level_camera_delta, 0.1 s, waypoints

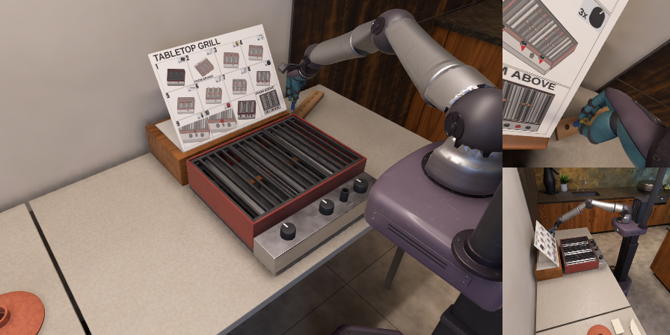R 159 710 1266, 0 100 0, -31 0 95, 6, tips 15 34 124, 23 53 125, 6 56 126, -10 42 56, -22 42 51. Base. Camera 833, 0 64 77, 100 -1 0

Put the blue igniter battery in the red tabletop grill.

R501491500500500500494t500509498i500497499m499495497r500500500l501499501 B500500500
